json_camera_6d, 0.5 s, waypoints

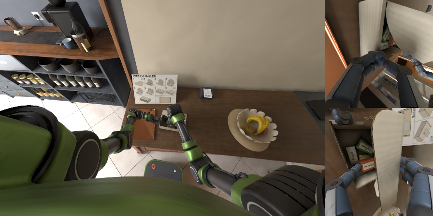R 84 73 898, 10 -4 99, 15 -99 -6, 79, tips 0 -48 146, 12 49 147, -12 48 147. L -26 124 968, 77 43 47, 62 -31 -72, 0, tips 0 3 142, 12 4 144, -12 4 143. Base. Camera 970, 0 -51 -86
{"right": {"position": [0.084, 0.073, 0.898], "rotation": [-0.983, -0.158, 0.094, 0.153, -0.987, -0.058], "gripper": 0.079, "thumb": [0.000, -0.048, 0.146], "index": [0.012, 0.049, 0.147], "middle": [-0.012, 0.048, 0.147]}, "left": {"position": [-0.026, 0.124, 0.968], "rotation": [0.169, -0.847, 0.504, 0.619, -0.306, -0.723], "gripper": 0.000, "thumb": [0.000, 0.003, 0.142], "index": [0.012, 0.004, 0.144], "middle": [-0.012, 0.004, 0.143]}, "base": [0.000, 0.000, 0.000]}

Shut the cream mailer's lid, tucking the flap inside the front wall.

{"right": {"position": [0.073, 0.149, 0.898], "rotation": [-0.983, -0.155, 0.096, 0.168, -0.976, 0.136], "gripper": 0.077, "thumb": [0.000, -0.048, 0.146], "index": [0.012, 0.046, 0.147], "middle": [-0.012, 0.046, 0.147]}, "left": {"position": [-0.025, 0.126, 0.970], "rotation": [0.169, -0.846, 0.506, 0.622, -0.307, -0.720], "gripper": 0.000, "thumb": [0.000, 0.002, 0.143], "index": [0.012, 0.002, 0.144], "middle": [-0.012, 0.001, 0.144]}, "base": [0.000, 0.000, 0.000]}
